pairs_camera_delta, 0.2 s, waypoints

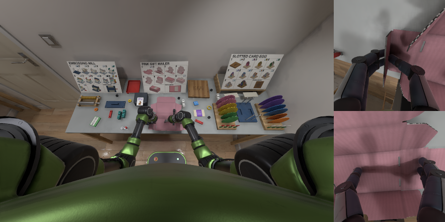R 54 98 990, 2 27 96, 100 0 -2, 125, tips 0 -72 145, 12 70 147, -12 71 147. L -153 106 973, -31 41 86, 95 15 27, 0, tips 0 5 143, 12 -11 146, -12 -10 146. Base. Head 0 64. Camera 951, 0 -43 -90

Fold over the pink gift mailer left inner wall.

R: position x=+0 y=+5 z=+6 rotation rx=+0.2 ry=-0.7 rz=+0.3 grip=-15 thumb thumb_x=+0 thumb_y=+4 thumb_z=+1 index index_x=+0 index_y=+0 index_z=+0 middle middle_x=+0 middle_y=-15 middle_z=+4 | L: position x=+1 y=-1 z=-2 rotation rx=+0.2 ry=+0.0 rz=+0.0 grip=+1 thumb thumb_x=+0 thumb_y=-3 thumb_z=-1 index index_x=+0 index_y=+4 index_z=-1 middle middle_x=+0 middle_y=+5 middle_z=-1 | base forward=+0 left=+0 turn_left=+0.0 | head pan=+0.1 tilt=+0.0
